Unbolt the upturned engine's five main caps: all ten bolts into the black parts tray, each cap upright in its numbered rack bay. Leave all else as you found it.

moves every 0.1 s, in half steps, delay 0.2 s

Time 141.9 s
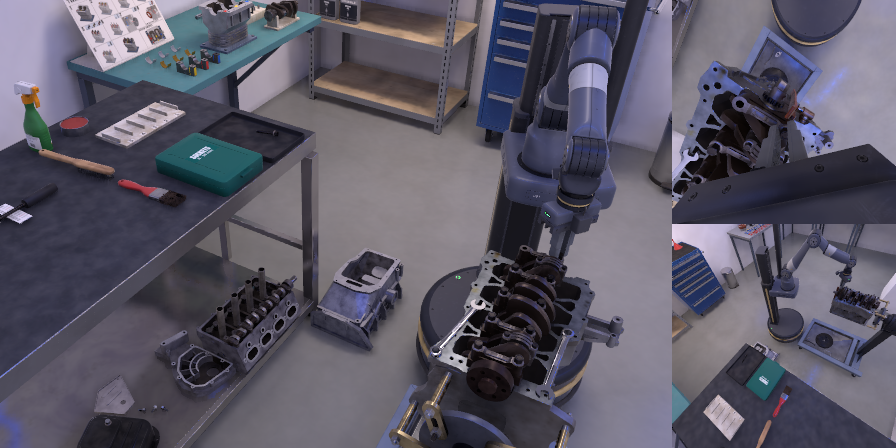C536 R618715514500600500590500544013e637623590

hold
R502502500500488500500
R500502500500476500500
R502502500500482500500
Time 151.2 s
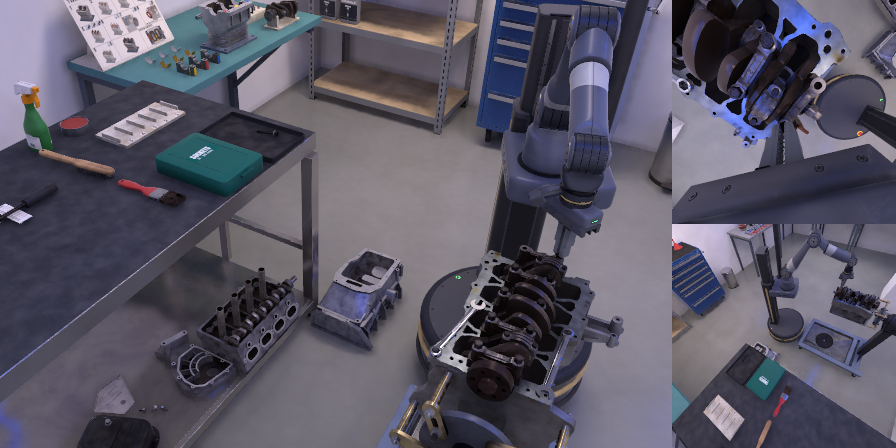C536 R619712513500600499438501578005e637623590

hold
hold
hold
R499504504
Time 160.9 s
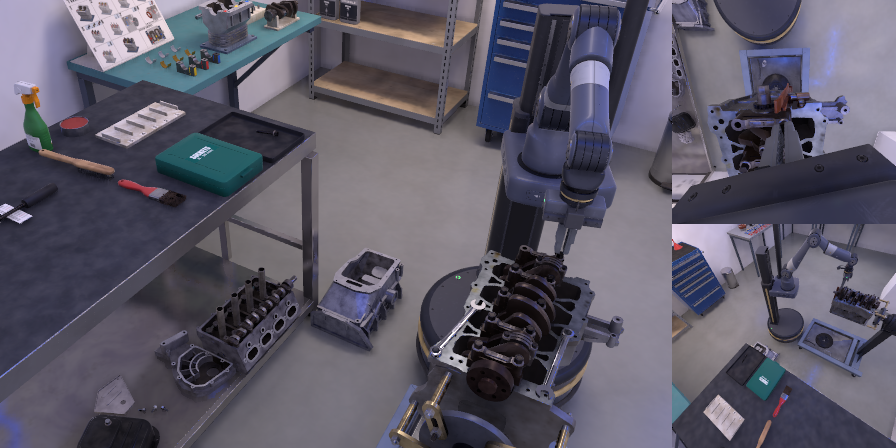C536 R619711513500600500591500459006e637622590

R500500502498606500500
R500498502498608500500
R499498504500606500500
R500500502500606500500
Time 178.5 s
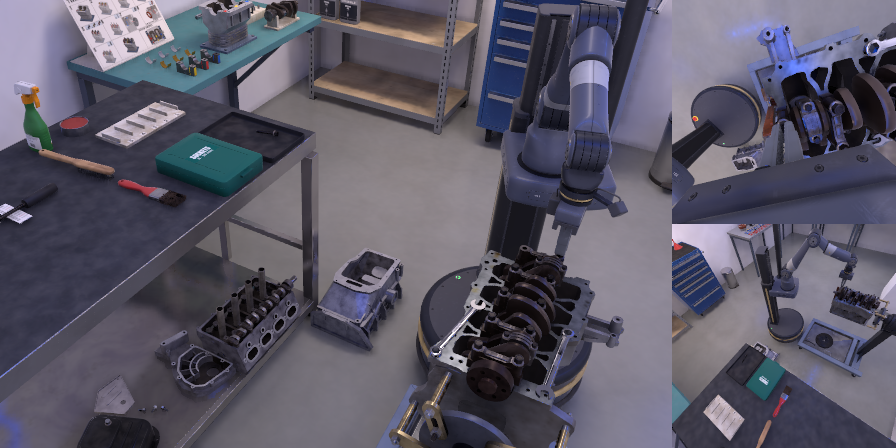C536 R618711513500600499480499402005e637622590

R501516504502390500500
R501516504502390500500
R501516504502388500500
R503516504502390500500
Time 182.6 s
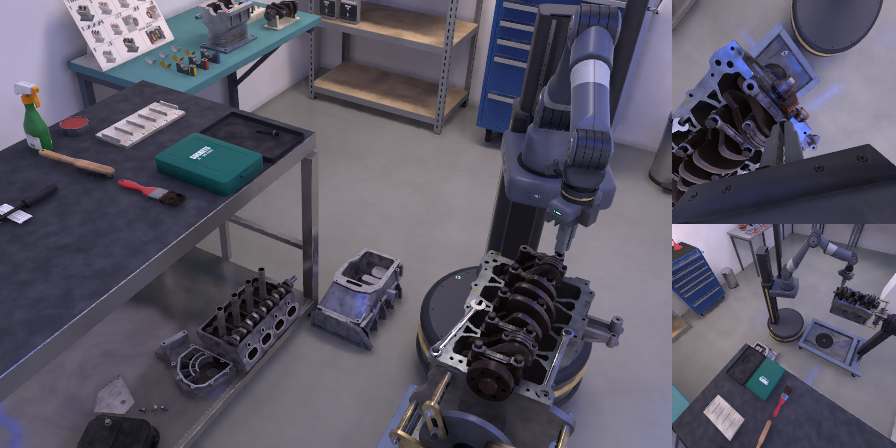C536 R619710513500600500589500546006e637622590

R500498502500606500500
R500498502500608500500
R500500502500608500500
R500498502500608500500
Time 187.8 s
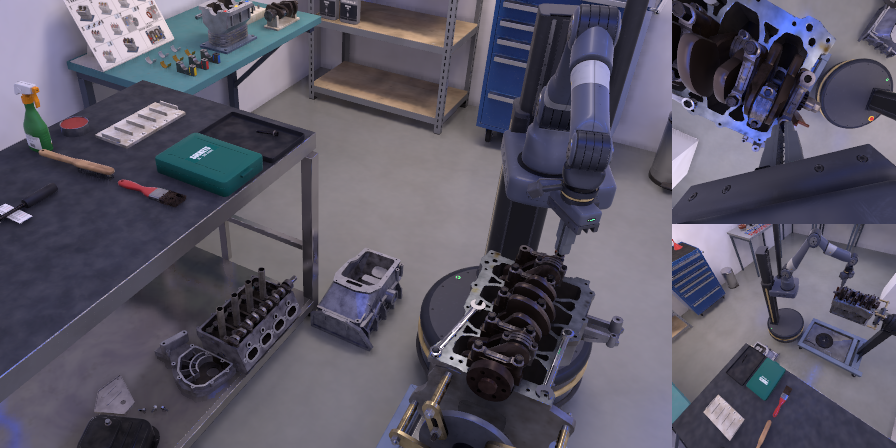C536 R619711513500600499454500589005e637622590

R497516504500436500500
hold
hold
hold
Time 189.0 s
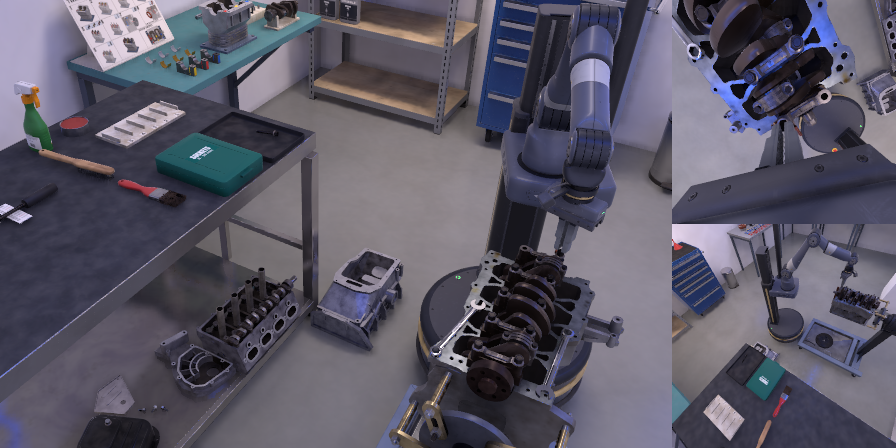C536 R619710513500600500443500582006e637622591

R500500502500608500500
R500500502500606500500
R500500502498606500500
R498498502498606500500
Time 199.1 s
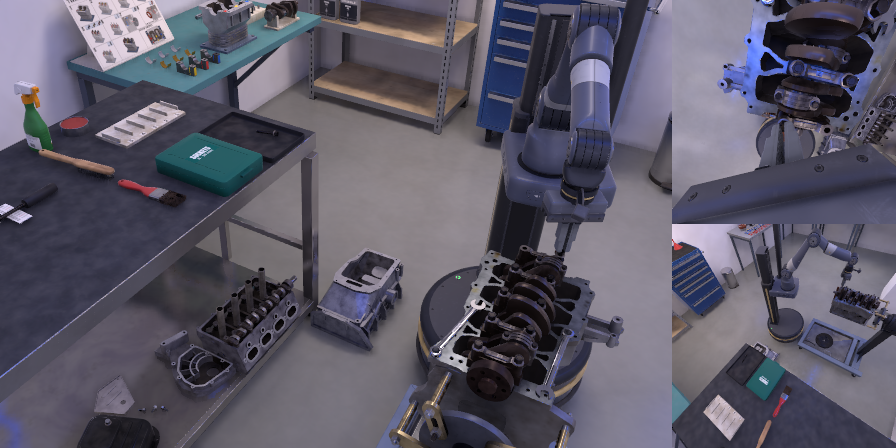C536 R619710513500600500400500498006e637622590

R500516502500500500500
hold
hold
R500516502502484498500
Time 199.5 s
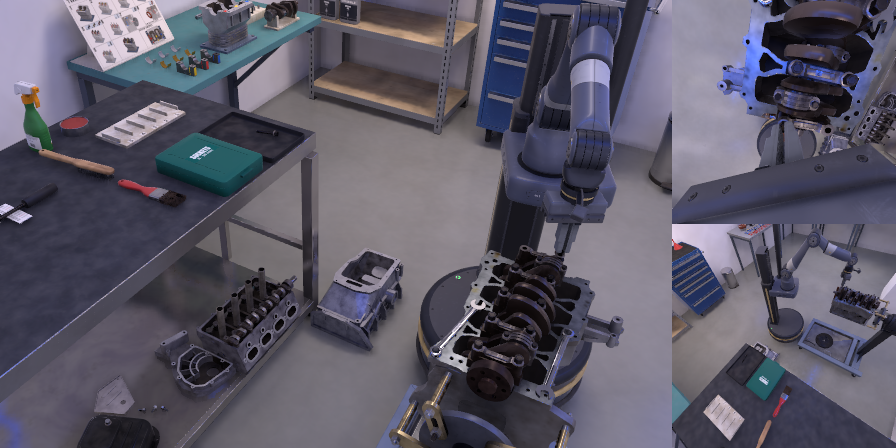C536 R619710513499600499400499498006e637622590

R500516502502464500500
R500516502502432500500
R500516502500406500500
R500516502500394500500
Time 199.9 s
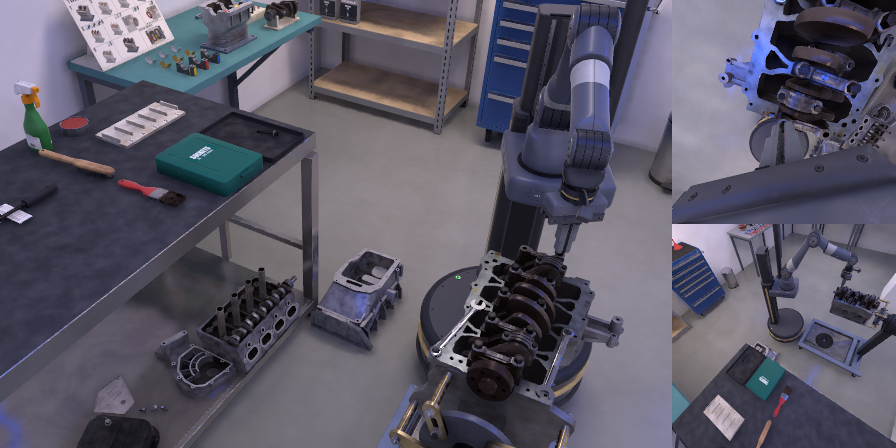C536 R619710513500600499404499472006e637622590

R500516502502392500500
R502516502502390500500
R502516502502390500500
R502516502502390500500
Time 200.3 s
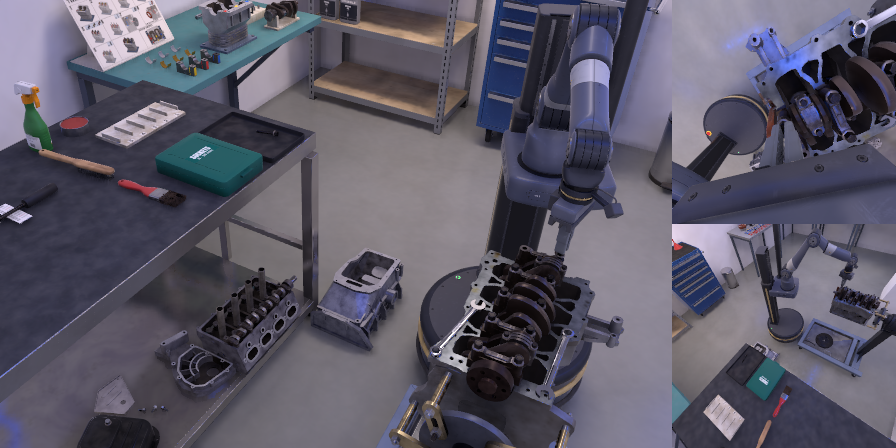C536 R618710513500600499453499412006e637622591

R502516502502390500500
R502516502502390500500
R501516504500390500500
R501516504500390500500
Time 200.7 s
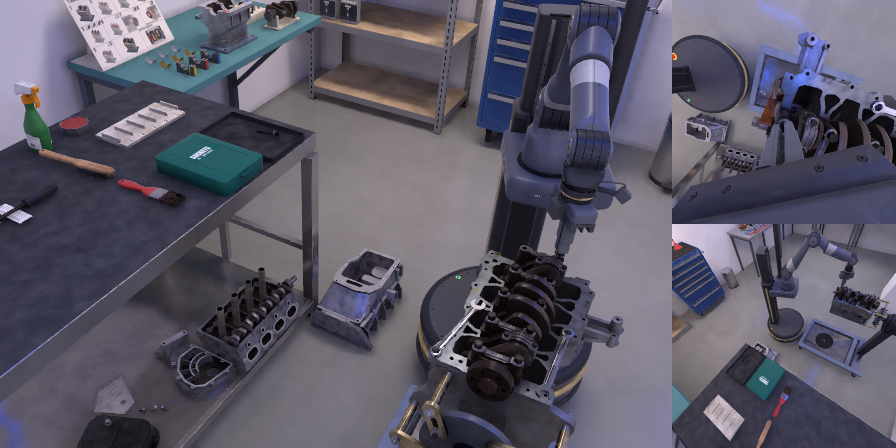C536 R618710513499600499539500408005e637622590

R501516504502390500500
R503516504504392501500
R503516504502390500500
R503516506502390500500
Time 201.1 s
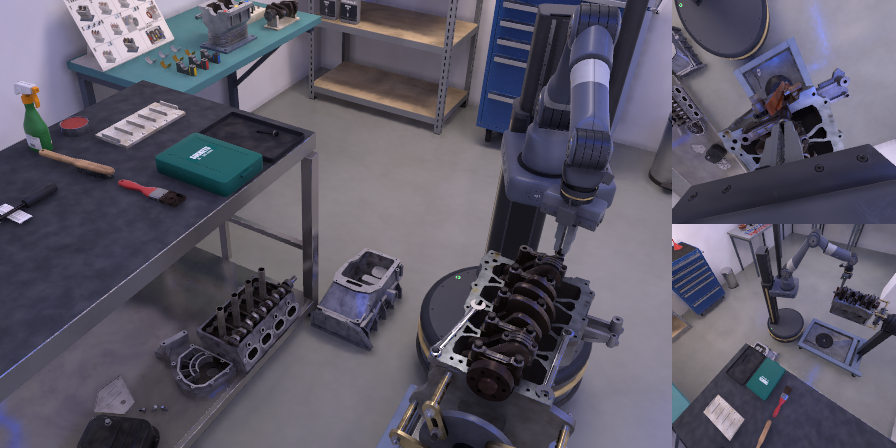C536 R619710513499600499593500464005e637622590

R503516506502390500500
R501518506504390501500
R501518506504390501500
R501516506504392501500
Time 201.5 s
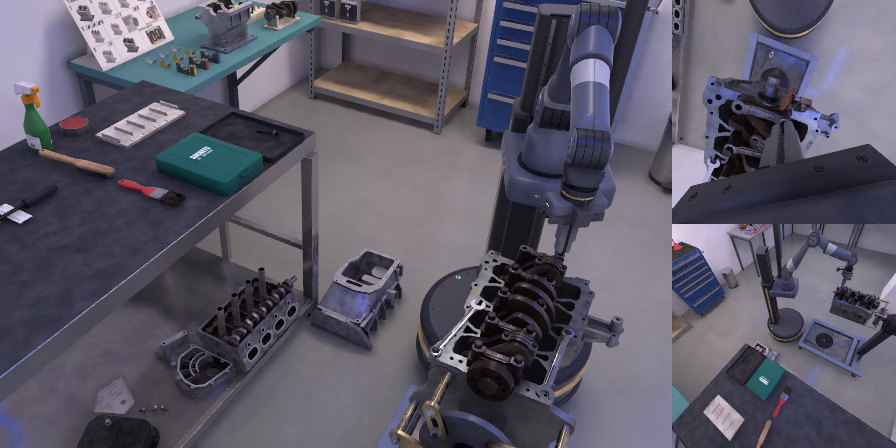C536 R619710513499600499594501534005e637622591

R499516506502390500500
R499516504502390500500
R499516504502390500500
R499516504502390500500
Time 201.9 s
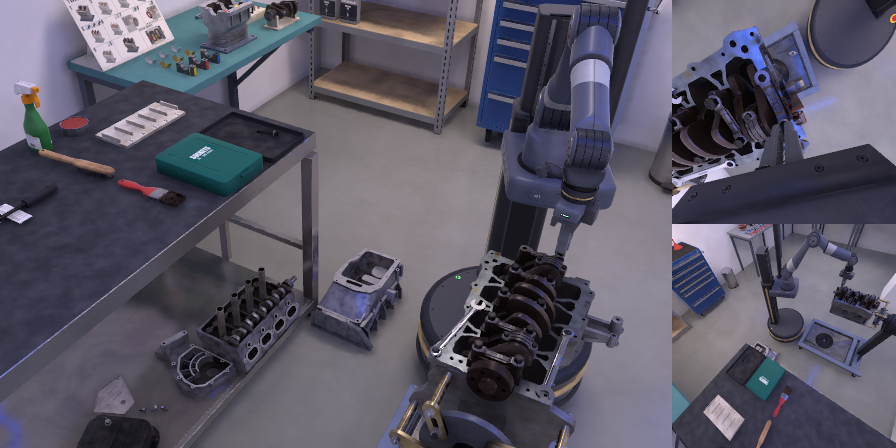C536 R619710513500600499541501591005e637622591

R499516504502392500500
R499516504502390500500
R499516504502390500500
R497516504500390500500
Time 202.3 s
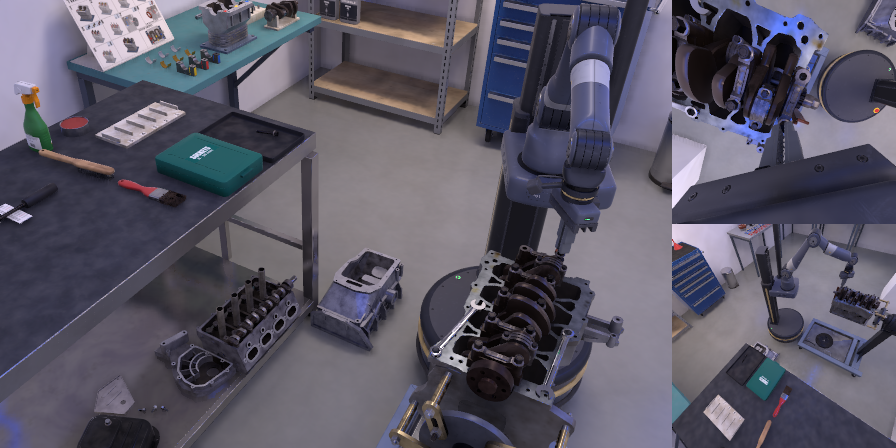C536 R619710513500600500463500593005e637622590

R497516504500398500500
R497516504500434500500
R497516504502474500500
hold
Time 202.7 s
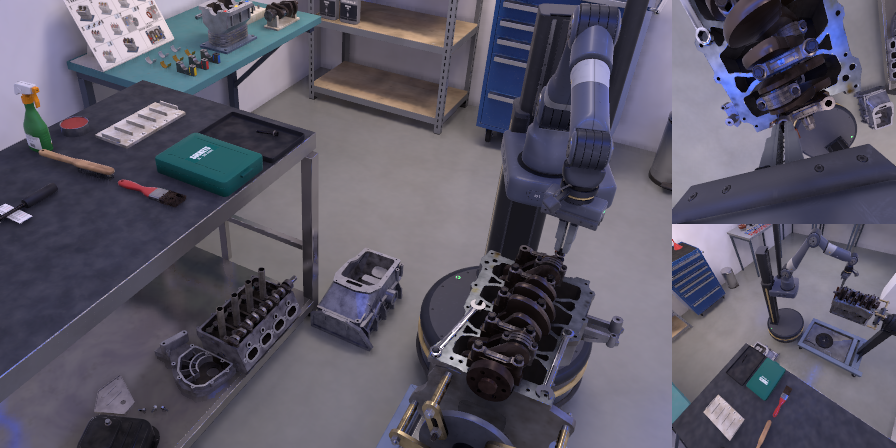C536 R619710513500600499414500550005e637622591

hold
R497504504
R497494504500502500500
R497492504500514500500
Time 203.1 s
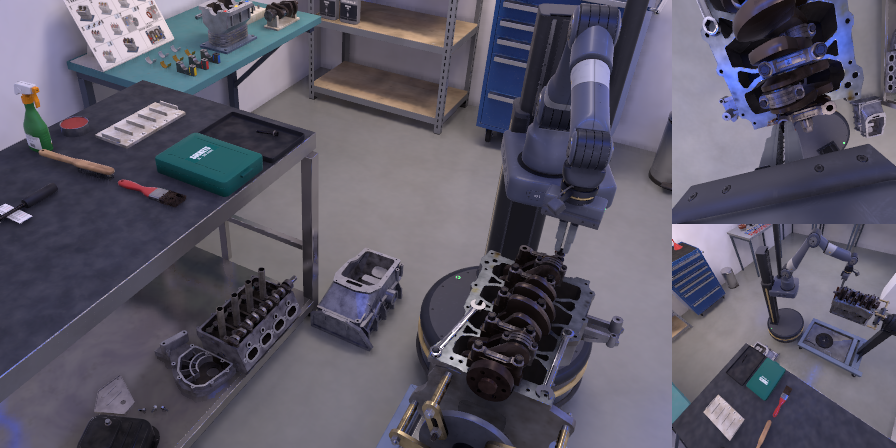C536 R619710513500600500412500548006e637622590

R500492502500534500500
R500496502500564500500
R500498502500592500500
R500498502500606500500
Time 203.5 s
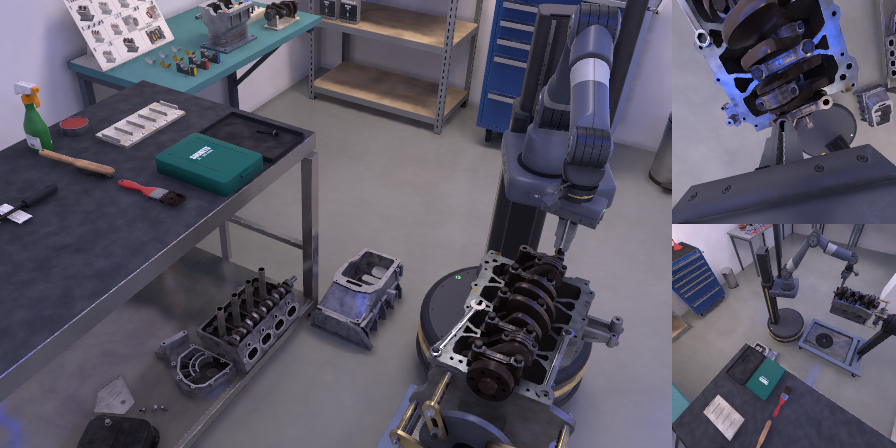C536 R618709513500600500428500570006e637622591

R500500502500608500500
R502500502500608500500
R502498502500606500500
R500498502500608500500
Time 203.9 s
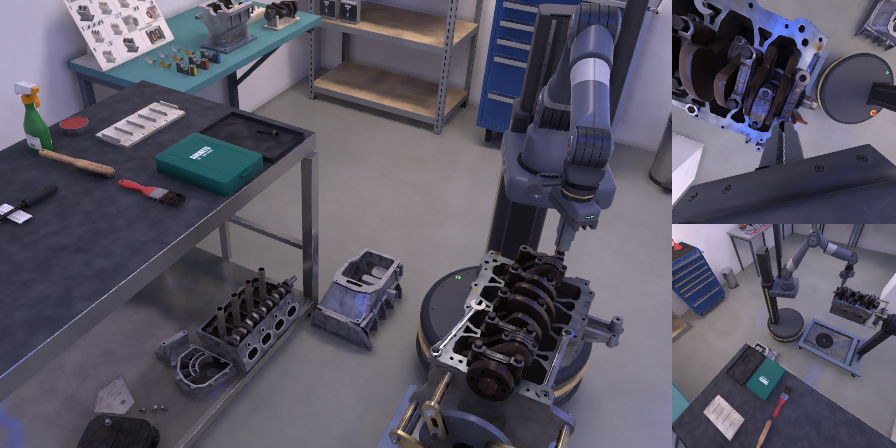C536 R619709513500600500509500600006e637622591

R498500502500608500500
R500500502500608500500
R500498500498606500500
R500498500498606500500
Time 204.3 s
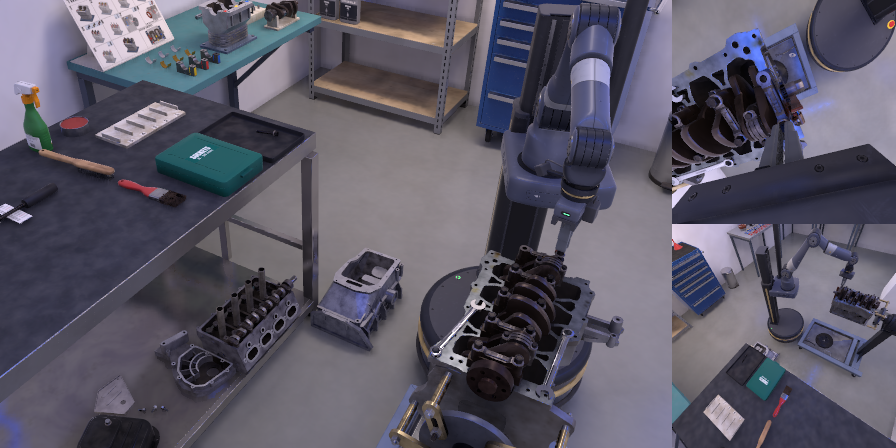C536 R619709513500600500572500570006e637622591

R500500502500608500500
R500500502500610498500
R500498502500608500500
R499498504500608500500
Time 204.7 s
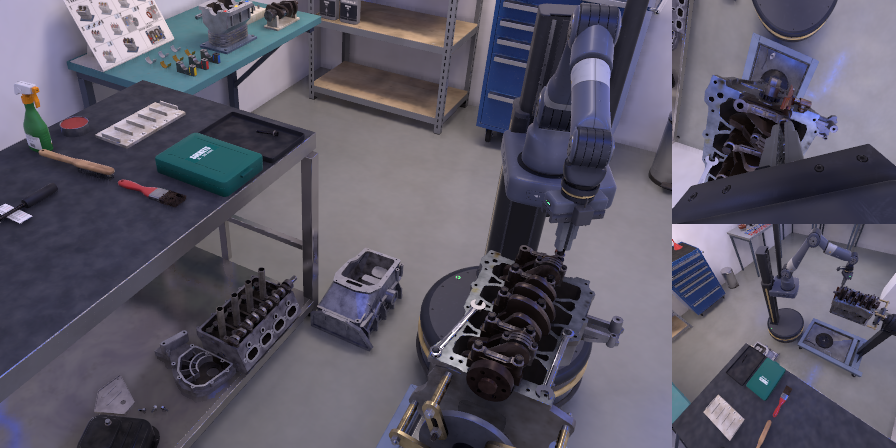C536 R619709513500600500600500498006e637622591

R499498504500608500500
R497498504498608500500
R500500502498608500500
R500500502500608500500
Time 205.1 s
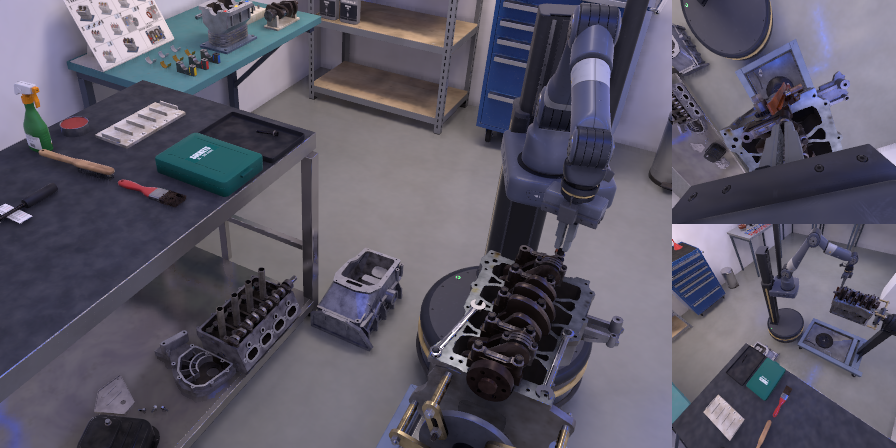C536 R618709513500600500559500420006e637622591

R500500502500606498500
R500498502500608500500
R500498502500608500500
R502500502498606500500
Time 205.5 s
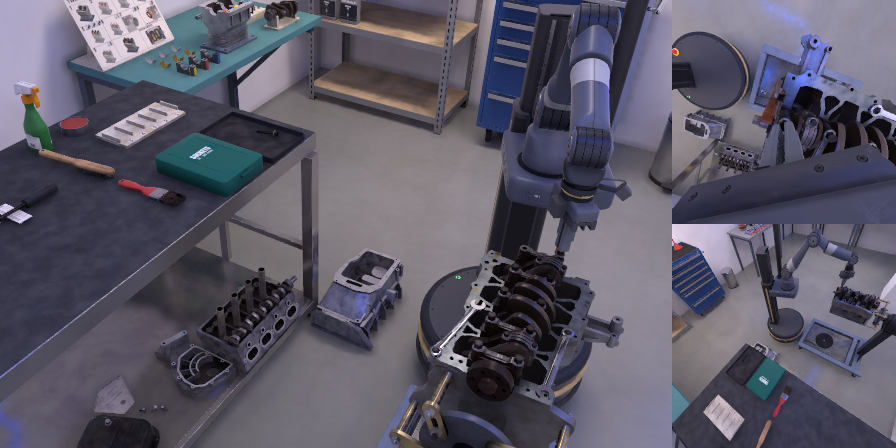C536 R618709513500600500493500400006e637622591

R500500502498608500500
R500498502500606500500
R500498502500608500500
R502500500500606500500
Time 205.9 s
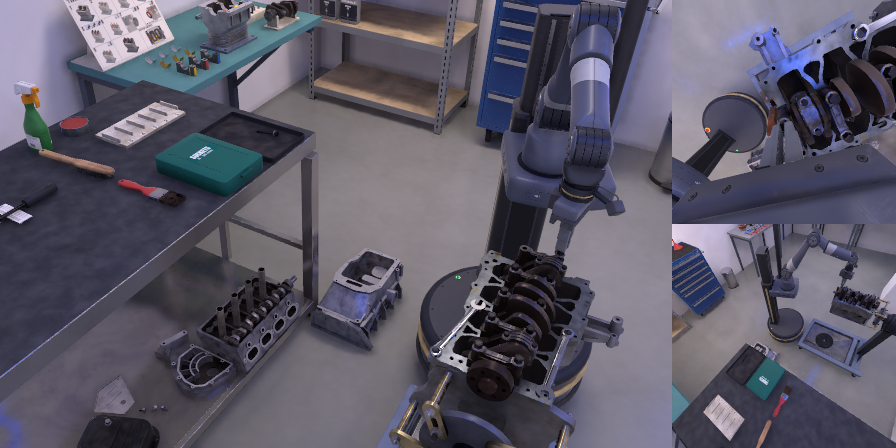C536 R619709513500600500418500443006e637622591

R502500500500602500500
R500504502500564500500
R499508504
R499512504
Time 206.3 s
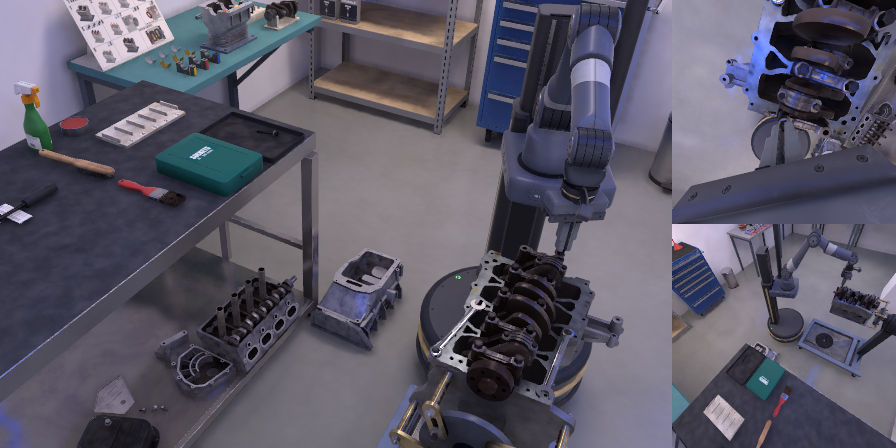C536 R619709513500600500400500496006e637622591

R500516502500500500500
hold
hold
R500518502500484500500
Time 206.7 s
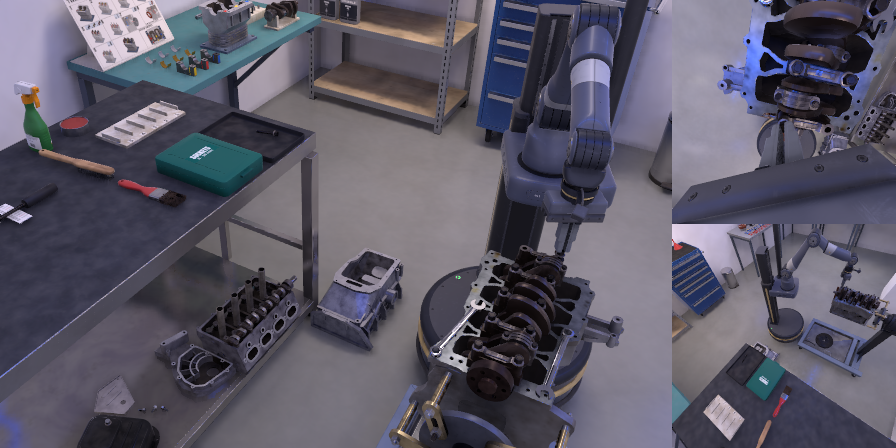C536 R619710513500600499400500498006e637622590

R500518502500464500500
R500518502502434500500
R500518502502406500500
R500516502502392500500
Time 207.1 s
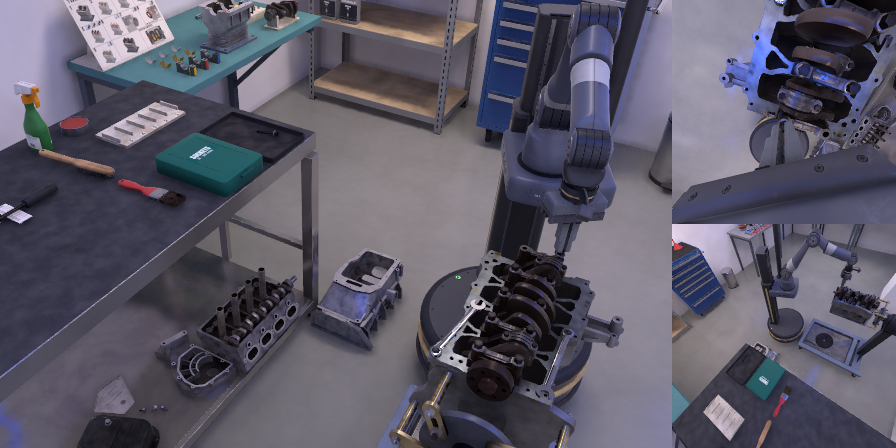C536 R619710513500600499404499472006e637622591

R500516500502390500500
R500516500502392500500
R500516500500390500500
R502516500500390500500
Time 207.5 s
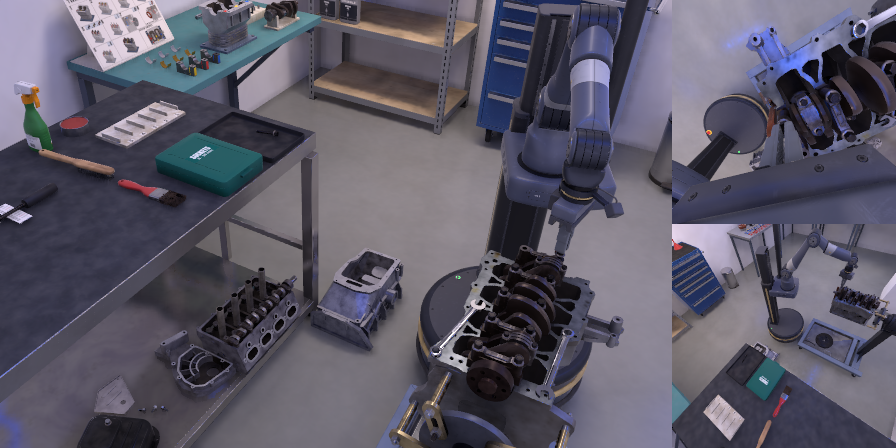C536 R618710513500600500452500412006e637622590

R502516502500390500500
R502516502502392500500
R502516502502390500500
R502516502502388500500
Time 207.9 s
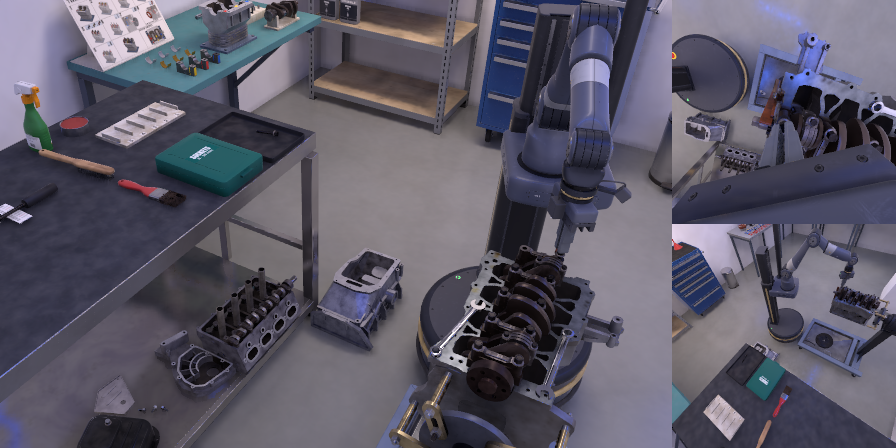C536 R618710513499600499530499404006e637622591

R502516502502392498500
R501516504502392498500
R501516504502390500500
R501516504502390500500
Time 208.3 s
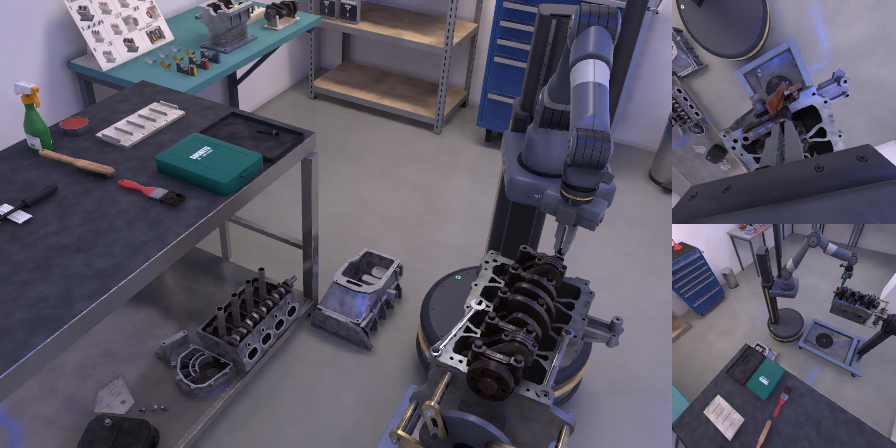C536 R618710513500600499594500465006e637622590

R501516504502390500500
R501516504502392500500
R501516506502392500500
R501516506502390500500
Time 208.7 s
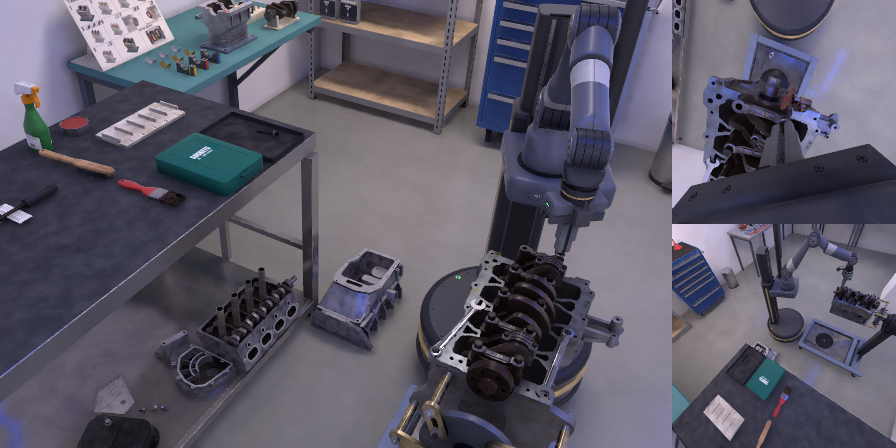C536 R619710513500600499594501533006e637622590

R499516506502390500500
R499516506502392500500
R499516504502390500500
R499516504502390500500
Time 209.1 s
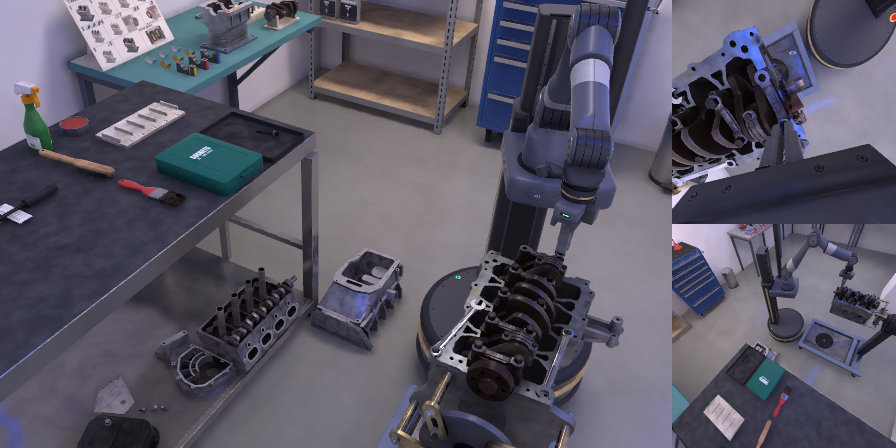C536 R619710513500600499542501591005e637622591

R499516504502390502500
R499516504502392502500
R497516504502390500500
R497516504502390500500
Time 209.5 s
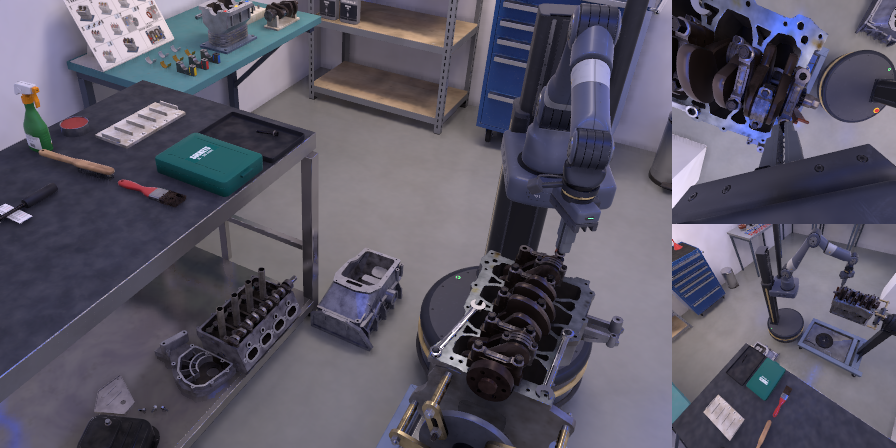C536 R619710513499600499463500593005e638622590

R497516504500398500500
R497516504500436500500
hold
R497516504502494500500
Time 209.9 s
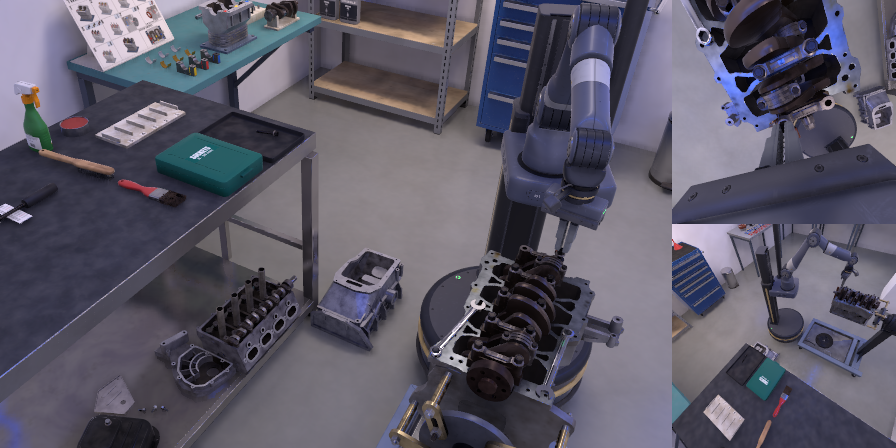C536 R619710513500600499413500550005e637622591

hold
hold
R497502504
R497492504502502500500
R498490502500516500500
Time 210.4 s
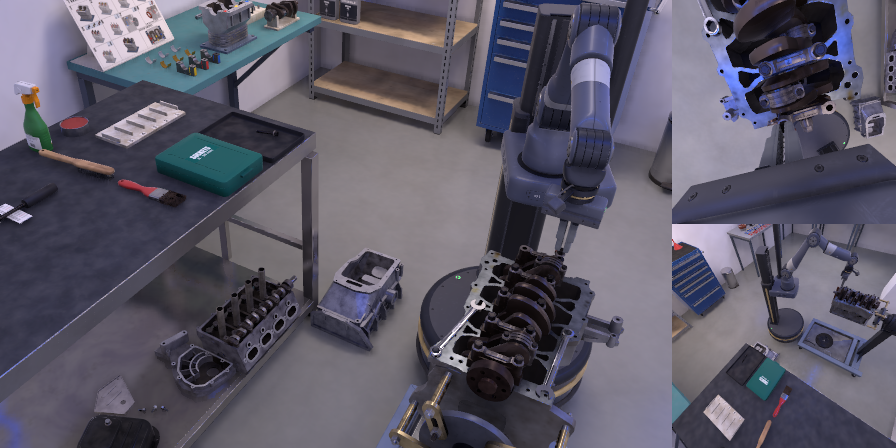C536 R619710513500600499412500548005e637622591

R500492502500534500500
R500498502500564500500
R500500502500592500500
R500500502500604500500
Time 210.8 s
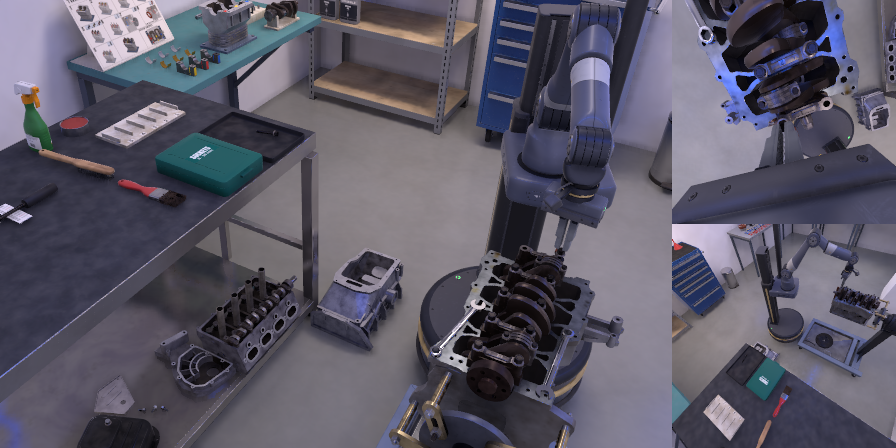C536 R618708513500600500429500570006e637622591

R500498502500608500500
R500498502498608500500
R500500502498608500500
R500500502500606500500
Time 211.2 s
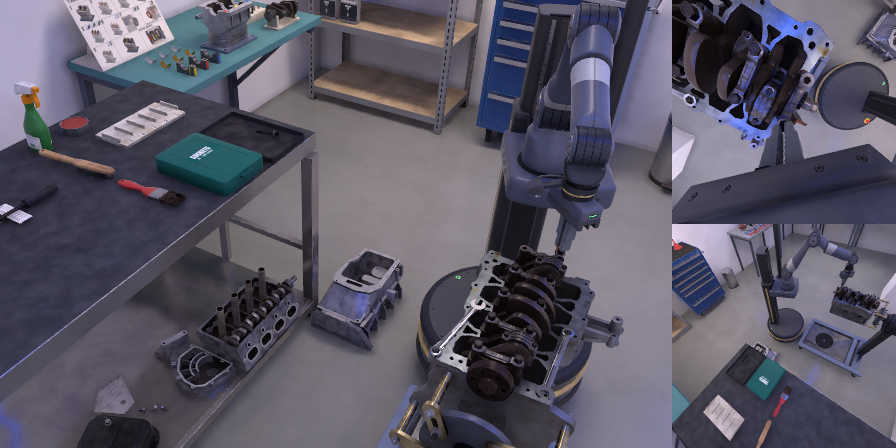C536 R619708513500600500500500600006e637621591

R500500502500608500500
R500498502500606500500
R500498502500606498500
R500498502500606498500
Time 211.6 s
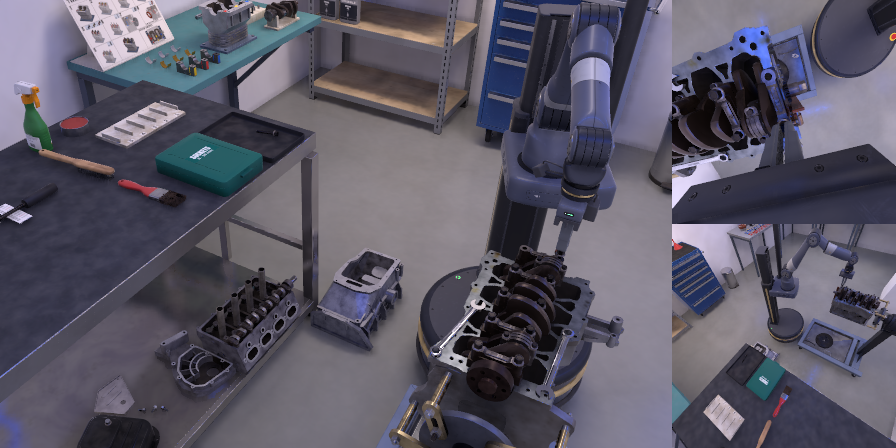C536 R619709513499600500564501576006e638621591

R500498502500606500500
R500500502500608500500
R500500502500608500500
R500500502500610500500
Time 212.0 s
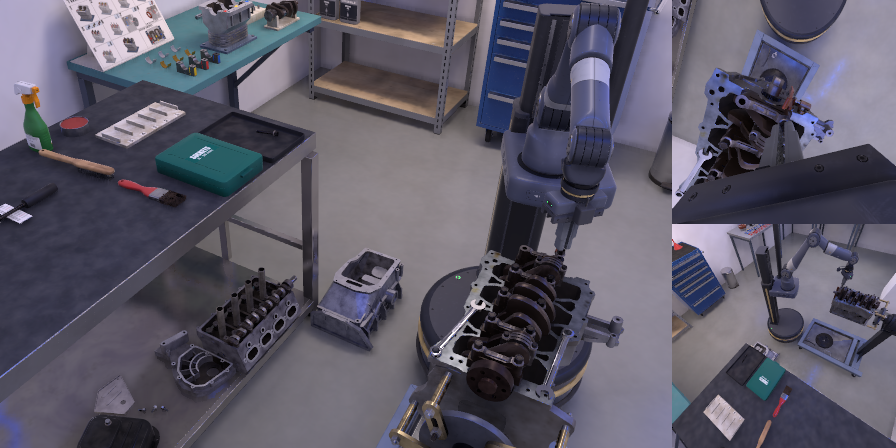C536 R619708513500600500600500508006e637622591

R500498502500608500500
R502498502498608500500
R500500502498608500500
R500500502500606500500
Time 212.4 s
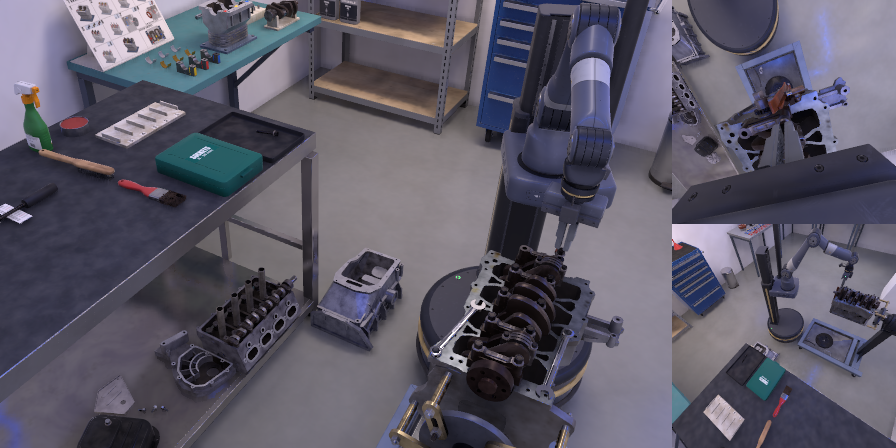C536 R619708513500600500574500433006e637622591

R500498502500606500500
R500498502500608500500
R500498502500606500500
R500500502498608500500
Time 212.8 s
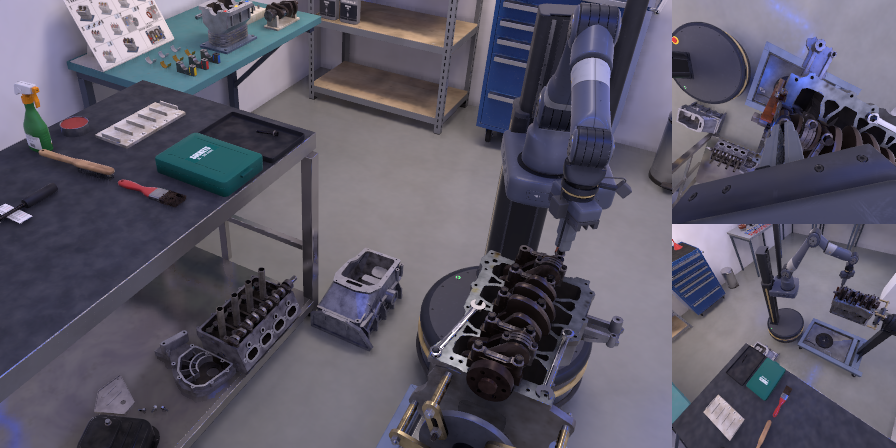C536 R619708513500600500494500400006e638622591

R500500502498608500500
R500498502500608500500
R498498502500608500500
R500500502500608500500
